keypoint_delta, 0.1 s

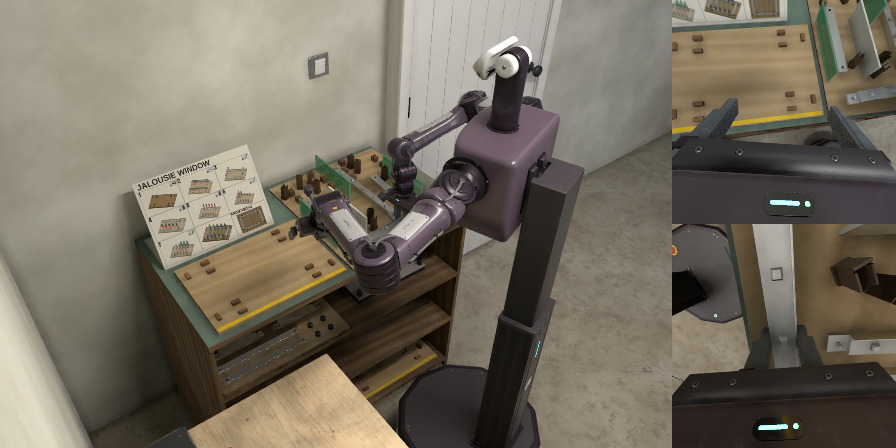R 199 1363 1689, 0 100 0, -62 0 79, 30. L -96 1160 1404, -25 77 59, 92 0 40, 110. Base. Camera 1425, -1 63 78, 100 2 0

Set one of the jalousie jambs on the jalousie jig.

R500490500482501524518501478 L500500500
